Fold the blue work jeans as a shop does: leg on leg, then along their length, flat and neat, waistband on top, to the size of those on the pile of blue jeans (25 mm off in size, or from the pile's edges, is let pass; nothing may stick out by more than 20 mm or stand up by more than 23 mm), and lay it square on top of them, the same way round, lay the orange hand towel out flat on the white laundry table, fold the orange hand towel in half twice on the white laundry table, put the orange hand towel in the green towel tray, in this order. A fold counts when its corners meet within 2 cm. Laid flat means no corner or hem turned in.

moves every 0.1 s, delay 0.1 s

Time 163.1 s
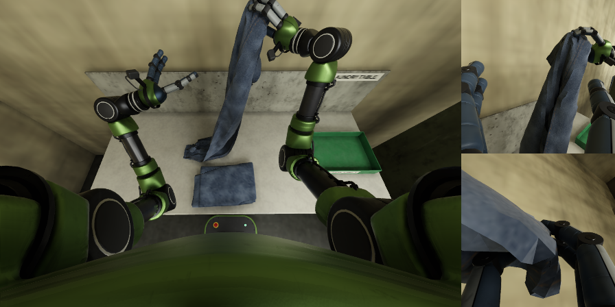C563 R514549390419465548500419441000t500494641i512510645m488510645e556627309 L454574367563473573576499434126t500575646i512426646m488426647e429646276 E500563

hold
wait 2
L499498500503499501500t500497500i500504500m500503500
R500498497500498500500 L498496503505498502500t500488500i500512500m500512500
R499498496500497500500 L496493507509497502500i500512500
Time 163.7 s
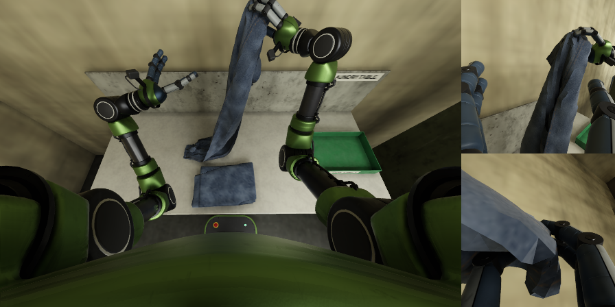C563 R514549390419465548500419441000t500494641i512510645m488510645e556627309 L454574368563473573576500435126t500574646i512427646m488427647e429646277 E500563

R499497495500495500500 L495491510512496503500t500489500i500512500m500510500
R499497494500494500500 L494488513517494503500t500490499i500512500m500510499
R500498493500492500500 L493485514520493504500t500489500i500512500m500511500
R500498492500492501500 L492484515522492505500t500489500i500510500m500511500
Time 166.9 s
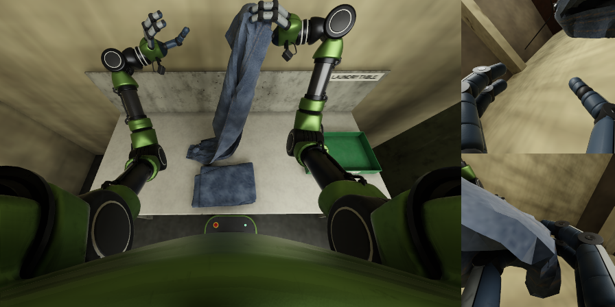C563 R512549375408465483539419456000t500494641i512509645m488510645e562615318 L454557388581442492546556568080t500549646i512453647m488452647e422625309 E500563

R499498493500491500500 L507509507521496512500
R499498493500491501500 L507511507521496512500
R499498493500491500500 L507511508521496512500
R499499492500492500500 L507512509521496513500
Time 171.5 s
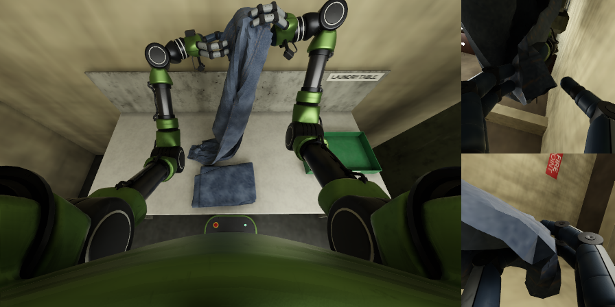C563 R511549370414465462548419466000t500494641i512509645m488510645e560611322 L495567387598483485516509598056t500537646i512464646m488464646e439628309 E500563

Lt500499500i500501500m500501500
Lt500494499i500505500m500505500
Lt500496500i500503500m500503500
Lt500495500i500505500m500505500
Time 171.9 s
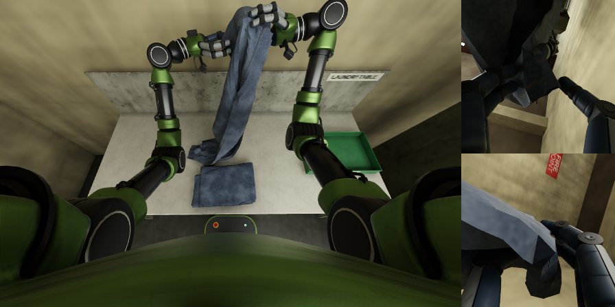C563 R511549370414465462548419466000t500494641i512509645m488510645e560611322 L496567387598483485516509598048t500532645i512468647m488468646e439628309 E500563

Lt500495500i500505500m500505500
Lt500495500i500505500m500505500
Lt500495500i500505500m500505500
Lt500495500i500505500m500505500
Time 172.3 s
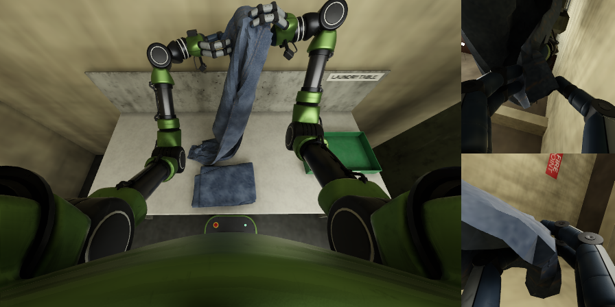C563 R511549370414465462548419466000t500494641i512509645m488510645e560611322 L496567387598483485516509598037t500527645i512473647m488473647e440628309 E500563

Lt500495500i500505500m500505500
Lt500495500i500505500m500505500
Lt500495500i500505500m500505500
Lt500495500i500505500m500505500
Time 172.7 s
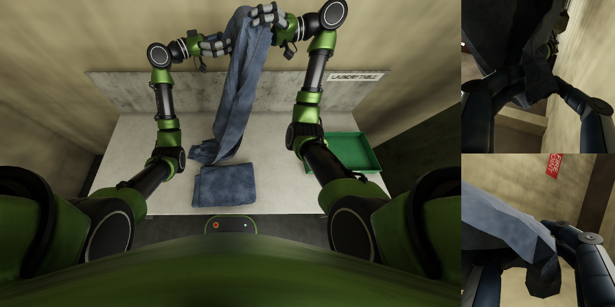C563 R511549370414465462548419466000t500494641i512509645m488510645e560611322 L496567387598483485516509598026t500521645i512479647m488478647e440628309 E500563

Lt500495500i500505500m500505500
Lt500495500i500505500m500505500
Lt500495500i500505500m500505500
Lt500495500i500505500m500505500
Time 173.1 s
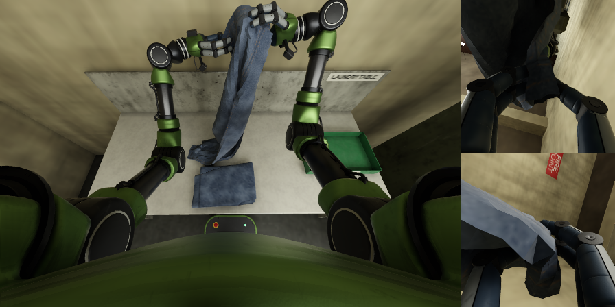C563 R511549370414465462548419466000t500494641i512509645m488510645e560611322 L496567387598483485516509598015t500515645i512484647m488484647e440628309 E500563

Lt500495500i500505500m500505500
Lt500495500i500506500m500506500
Lt500495500i500506500m500506500
Lt500495500i500506500m500506500
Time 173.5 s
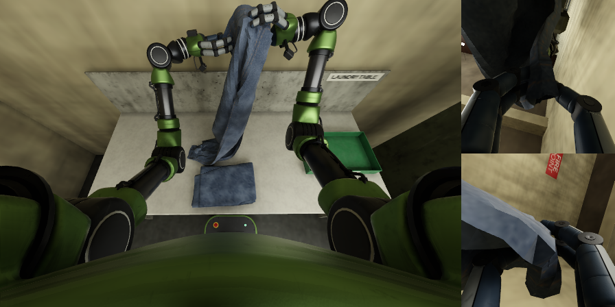C563 R511549370414465462548419466000t500494641i512509645m488510645e560611322 L496567387598483485516509598004t500510646i512489647m488489647e440628309 E500563

Lt500494500i500507499m500507499
Lt500493499i500508499m500508499
Lt500498499i500508499m500509499
Lt500494498i500506498m500506498
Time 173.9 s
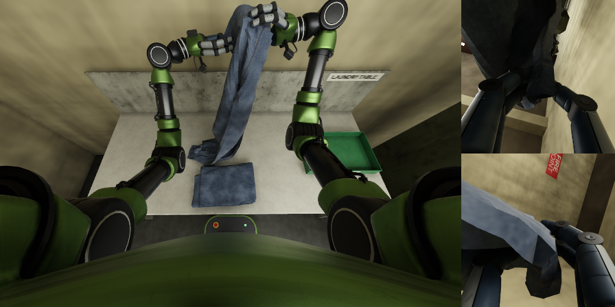C563 R511549370414465462548419466000t500494641i512509645m488510645e560611322 L496567387598483485516509598001t500508647i512491649m488491649e440628309 E500563

Lt500483492i500513493m500513493
Lt500474486i500520489m500520489
Lt500470482i500524487m500524487
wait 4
R499499498 L499496497
R500500498500501500500 L497492497500499500500
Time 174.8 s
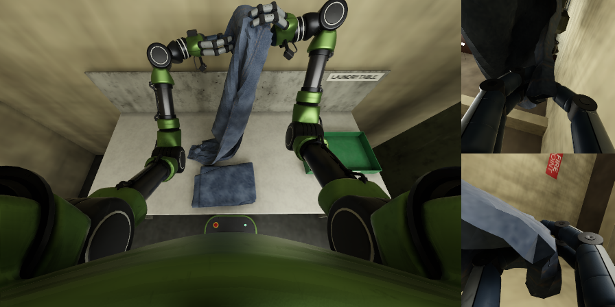C563 R511549370414465462548419466000t500494641i512509645m488510645e560611322 L496567387597483485516509598000t500507646i512493648m488492648e440628309 E500563

R500502498500502500500 L495488496500498500500
R500503498500504500500 L492484495
R500504499500505501500 L490480494500497501500
R501506499500506501500 L489476493500497500500
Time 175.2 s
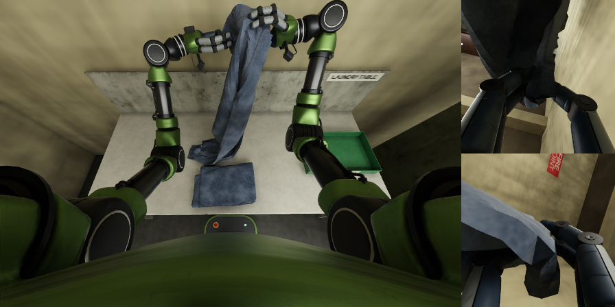C563 R511550370413465464547419465000t500494641i512509645m488510645e560612321 L495563386598483487515509599000t500507646i512493648m488492648e439627310 E500563

R501507499500506500500 L488474493501496500500
R501507499500506500500 L487473494
R501507499500507500500 L487472494500497500500
R501507499500507500500 L487473494500497500500
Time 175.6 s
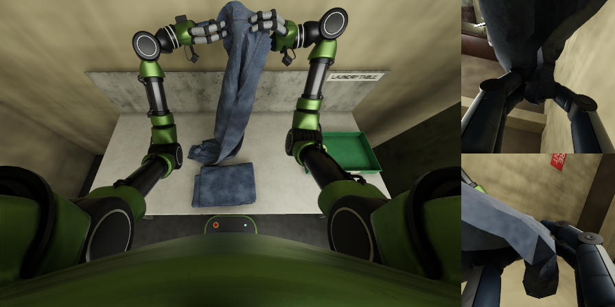C563 R511552371411465470545419462000t500494641i512509645m488510645e560615319 L491556385598484491511509599000t500507646i512493648m488492648e437625312 E500563

R501507499500507500500 L487473493500496500500
R501507499500506500500 L487473493500496500500
R501508499500506500500 L487472494500496500500
R501507499500506500500 L488472494500496500500
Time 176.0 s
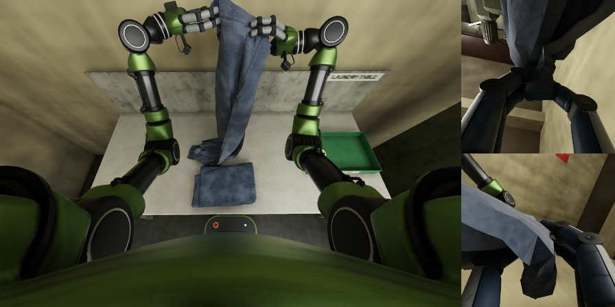C563 R512555372409465477542419459000t500494641i512509645m488510645e561619316 L486547384599484495507509599000t500507646i512493648m488492648e435622314 E500563

R501506499500506500500 L489475495
R500505499500505500500 L490478495501497500500
R500504499500504500500 L491483495
R500503499500503500500 L493487496
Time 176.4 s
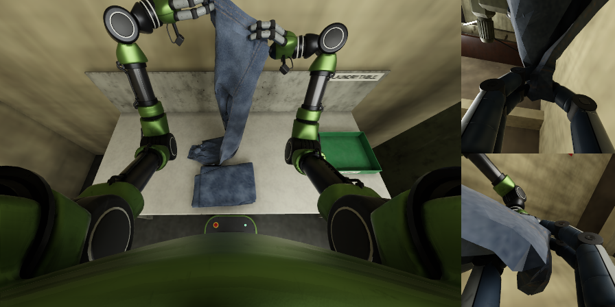C563 R512557372408465483539419456000t500494641i512509645m488511645e561622313 L483540383599485498503509600000t500506646i512493647m488492648e433619317 E500563

R501502499i500485493 L495491497500499499500
Rt500515493m500484492
hold
hold
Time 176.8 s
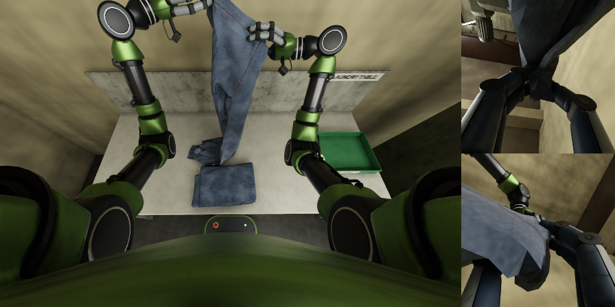C563 R511558373408465485538419455000t500494641i512509645m488511646e561623312 L482538382599485499502509600000t500505646i512493647m488492648e432617318 E500563

Ri500484493m500483492
Rt500515492
hold
Ri500484492
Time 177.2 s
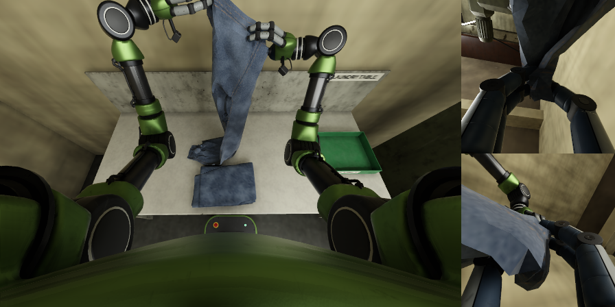C563 R511558373408465485538419455000t500494641i512509646m488511646e561623312 L482538382599485499502509600000t500505646i512493647m488492648e432617318 E500563

R500498498
hold
hold
hold
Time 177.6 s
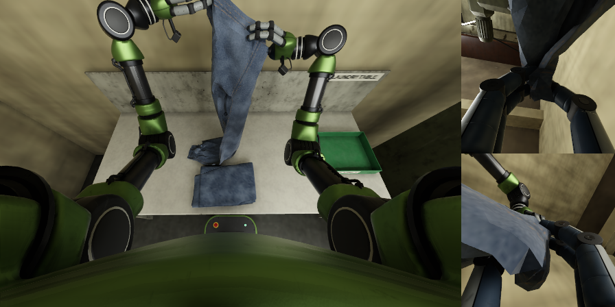C563 R511558373408465485538419455000t500494641i512509645m488511646e560623312 L482538382599485499502509600000t500505646i512493647m488492648e432617318 E500563

hold
R501501497
Rt500503498i500495497m500494496
Rt500476505i500521502m500519501
